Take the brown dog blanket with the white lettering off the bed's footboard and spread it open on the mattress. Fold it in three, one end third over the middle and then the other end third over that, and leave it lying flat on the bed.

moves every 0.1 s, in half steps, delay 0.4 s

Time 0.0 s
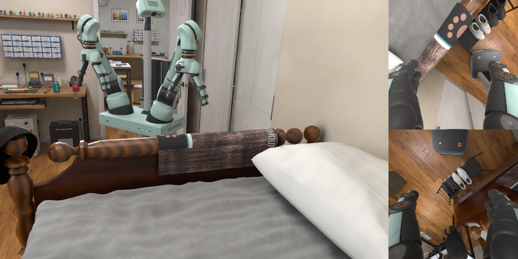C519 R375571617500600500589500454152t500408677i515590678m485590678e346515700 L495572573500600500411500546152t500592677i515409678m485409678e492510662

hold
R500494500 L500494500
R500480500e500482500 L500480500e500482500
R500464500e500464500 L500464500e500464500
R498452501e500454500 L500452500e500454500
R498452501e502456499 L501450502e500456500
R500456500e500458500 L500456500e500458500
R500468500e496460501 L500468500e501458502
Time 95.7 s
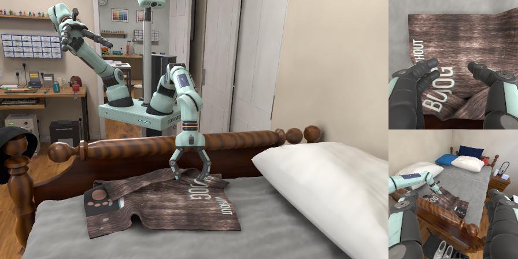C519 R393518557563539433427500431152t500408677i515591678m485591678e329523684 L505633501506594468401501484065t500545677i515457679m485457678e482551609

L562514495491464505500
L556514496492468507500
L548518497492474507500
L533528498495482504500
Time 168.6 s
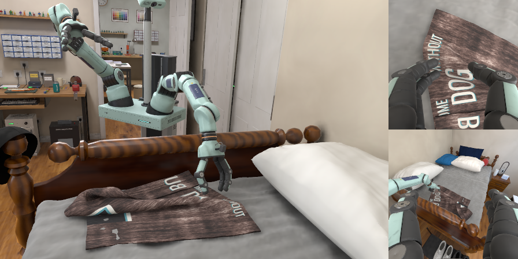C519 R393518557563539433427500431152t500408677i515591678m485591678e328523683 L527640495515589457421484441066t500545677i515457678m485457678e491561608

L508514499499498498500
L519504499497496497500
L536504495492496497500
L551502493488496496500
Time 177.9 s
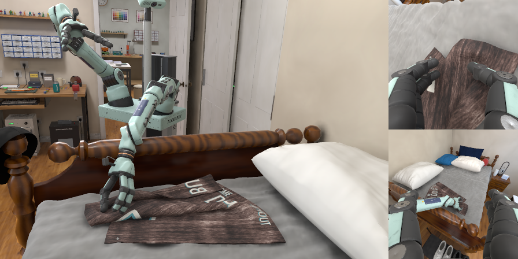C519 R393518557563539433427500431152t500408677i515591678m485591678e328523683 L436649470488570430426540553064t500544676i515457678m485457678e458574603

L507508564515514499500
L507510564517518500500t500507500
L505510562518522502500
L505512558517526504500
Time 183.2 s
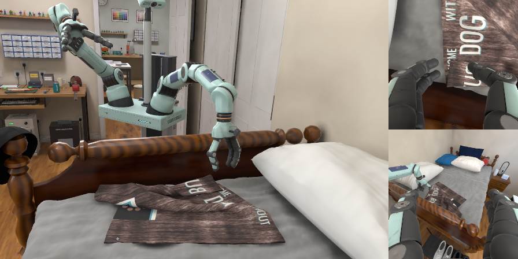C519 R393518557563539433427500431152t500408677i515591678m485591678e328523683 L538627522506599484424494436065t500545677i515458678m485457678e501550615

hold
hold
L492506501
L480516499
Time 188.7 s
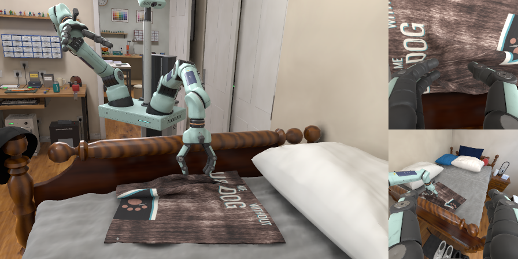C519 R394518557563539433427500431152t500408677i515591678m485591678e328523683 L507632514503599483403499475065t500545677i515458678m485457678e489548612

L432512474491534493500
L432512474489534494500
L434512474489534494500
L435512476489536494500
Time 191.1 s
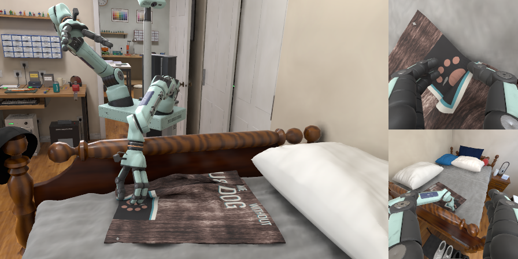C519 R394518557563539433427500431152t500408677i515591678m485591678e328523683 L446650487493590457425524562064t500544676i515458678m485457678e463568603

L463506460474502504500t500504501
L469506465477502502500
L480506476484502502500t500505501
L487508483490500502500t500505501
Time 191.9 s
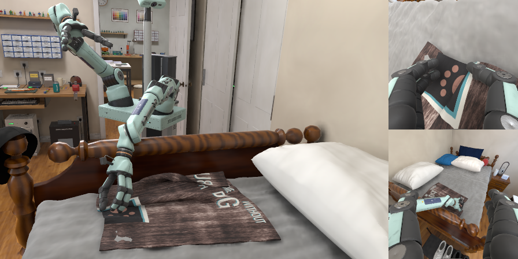C519 R393518557563539433427500431152t500408677i515591678m485591678e328523683 L433649472487572432427539556062t500542676i515458678m485457678e459574602

hold
L497504497t500507501
L497496497
L498478501
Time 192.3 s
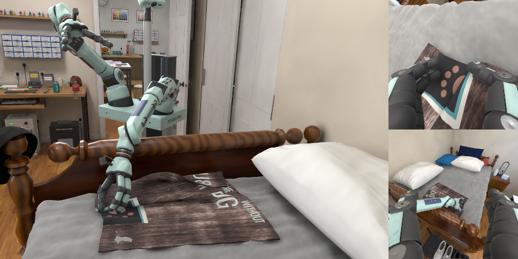C519 R393518557563539433427500431152t500408677i515591678m485591678e328523683 L433649471487571431426540555063t500543676i515458678m485457678e459575602

L506452504500496500500e511460502
L523436509503490503500t500499500e515446507
L548454518509480507500t500496499
R500500500 L566476526515472511500t500495499
L572488530518470513500
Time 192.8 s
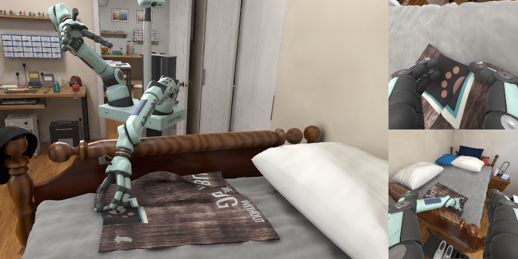C519 R393518556563539433427500431152t500408677i515591678m485591678e328523683 L432648471487571431426540555069t500548677i515458678m485457678e458573603

L572488530518470513500t500498500
L573490530516470513500
R500500500 L573490530516468513500
L574492532518468513500
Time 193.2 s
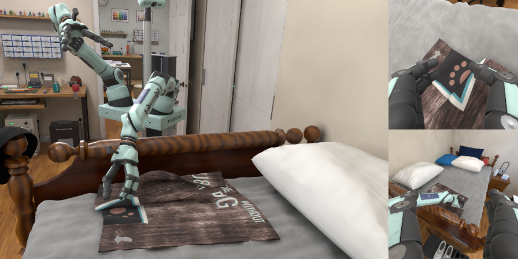C519 R393518557563539433427500431152t500408677i515591678m485591678e328523683 L441638474492574434418533546067t500546677i515458678m485457678e462562604

L572490530518470513500
L573488530517470511500
L575490529517470511500
L573492530516468513500
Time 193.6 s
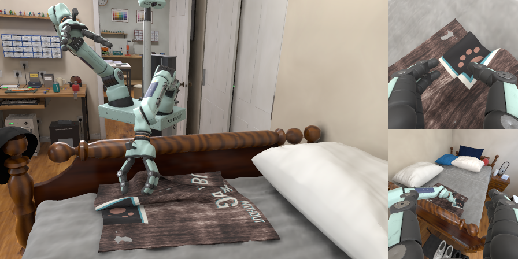C519 R393518557563539433427500431152t500408677i515591678m485591678e328523683 L457636481499581442406519529065t500544676i515458678m485457678e468555606

L577492528516468513500
L587494527511468513500
L593498525506468510500
L601502519501466508500
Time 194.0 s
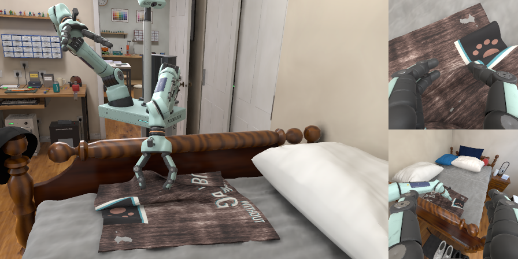C519 R393518557563539433427500431152t500408677i515591678m485591678e328523683 L473634488503588452401508509065t500544676i515458678m485457678e473553607

L604508516498466507500
L606510513494468507500
L605508511491468505500
L605508511493468505500
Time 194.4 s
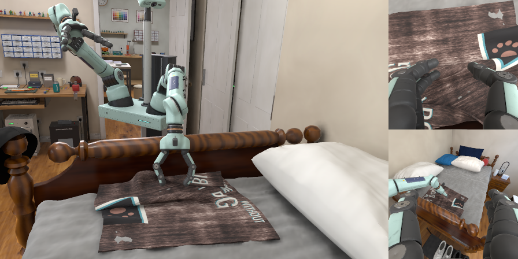C519 R393518556563539433427500431152t500408677i515591678m485591678e328523683 L491633494505592460401499485065t500544676i515458678m485457678e481553608

L605510511493468505500
L605512511493468505500e544522509
L598510510491470505500
L585512508493474505500
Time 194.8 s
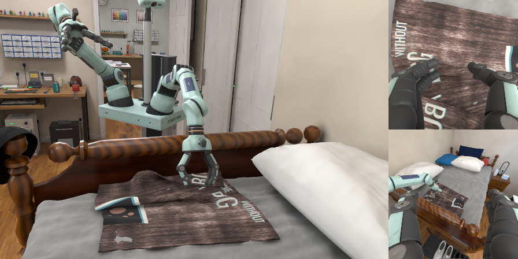C519 R393518556563539433427500431152t500408677i515591678m485591678e328523683 L514635496510591459408492462065t500544676i515458678m485457678e490553610

L565520507494480502500
L538532505496488501500
L520538503497494499500
L506542500
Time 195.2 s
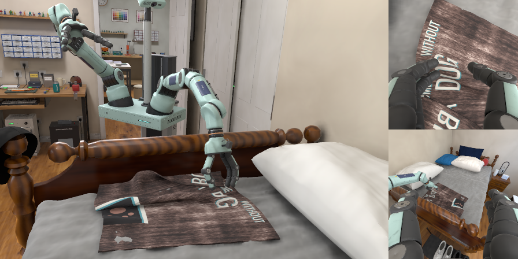C519 R393518556563539433427500431152t500408677i515591678m485591678e328523683 L536637499516589457420486442065t500544676i515458678m485457678e499557612

L502542499
L500534500500500500500
L503524501
L510510498497498499500
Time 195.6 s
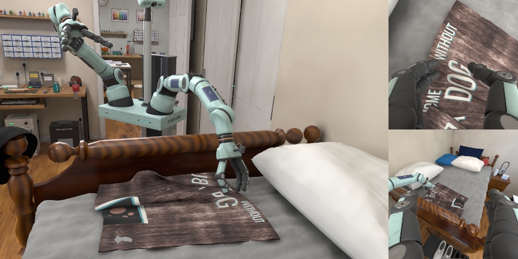C519 R393518557563539433427500431152t500408677i515591678m485591678e328523683 L546643500519588457426483434065t500544676i515458678m485457678e502563612

L521504494492496497500
L539502489487496494500m500498501
L551502487485496493500
L556502485484496491500m500496501
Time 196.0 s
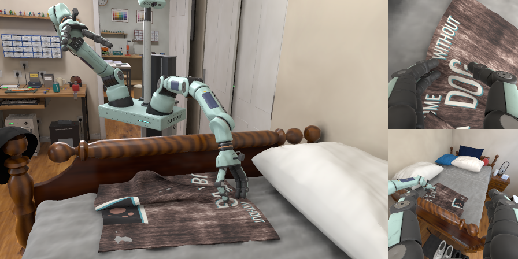C519 R393518556563539433427500431152t500408677i515591678m485591678e328523683 L546650500519588457426484434064t500544676i515458678m485458677e503567611

L553502482482496492500m500495502
L552502478479496489500m500494502
L549502477476496488500m500493502
L545504478479498489500m500492501
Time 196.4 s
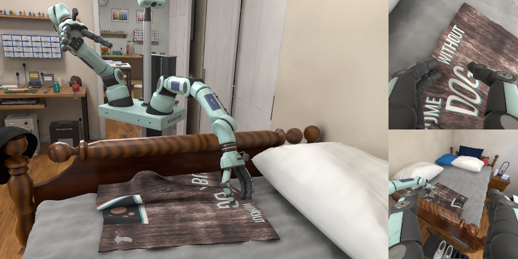C519 R393518557563539433427500431152t500408677i515591678m485591678e328523683 L553650498524584451428481433063t500544676i515458678m485460677e504568611

L538506481481498490500m500492501
L527506486486498492500m500492501
L516506492492500495500m500492501
L510506494495500498500m500491501
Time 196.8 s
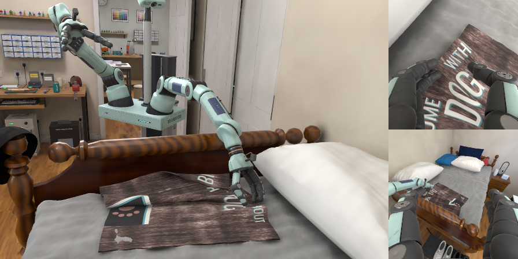C519 R393518557563539433427500431152t500408677i515591678m485591678e328523683 L563649493531574441429477434063t500544677i515458678m485460678e507572612

L506506498
hold
Lm500491501
hold
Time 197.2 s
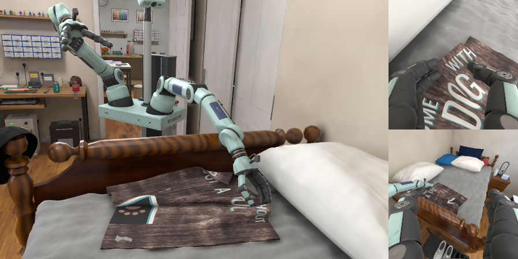C519 R393518557563539433427500431152t500408677i515591678m485591678e328523683 L569649490536567435428475435064t500544677i515458678m485459678e508575612

L503506501
L500506506503502501500
L496506512508502503500
L491506521514500508500
L483506528517500511500m500491501
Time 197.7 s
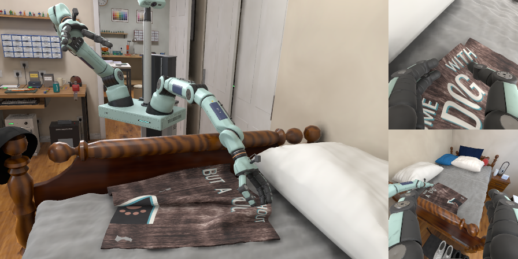C519 R393518557563539433427500431152t500408677i515591678m485591678e328523683 L569649490536566434429474435064t500544677i515458678m485458678e508576612

L479508534522500513500
L477508536522500513500m500493501
L477510536522500513500m500494501
L478510532519500512500m500495501
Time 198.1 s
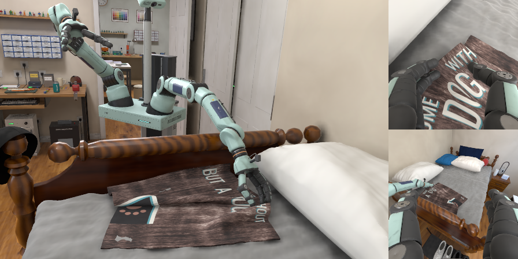C519 R393518557563539433427500431152t500408677i515591678m485591678e328523683 L569649492534570437429476434065t500544677i515458678m485457678e509574613

L483510524514500510500m500496501
L489508515509498507500
Lm500498500
L496508506
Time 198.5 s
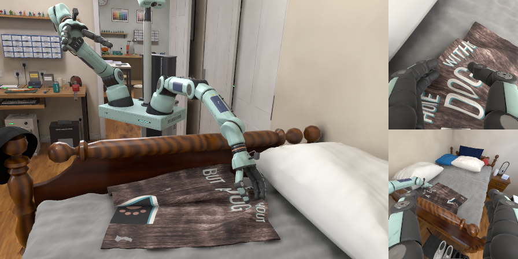C519 R393518557563539433427500431152t500408677i515591678m485591678e328523683 L565649499528580448430480431066t500544677i515458678m485454679e509570613

L497508503501500502500m500499500
Lm500499500
L496504501
L495494504m500499500
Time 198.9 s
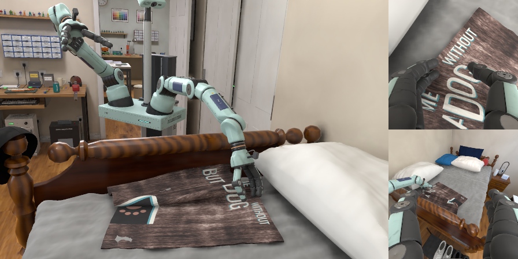C519 R393518557563539433427500431152t500408677i515591678m485591678e328523683 L563650502526585453431482430066t500544677i515458678m485454679e508570613

L490476506m500500499
L486448509501500502500m500501500
L483436517505504502500m500502500
L479448534514514503500m500502500
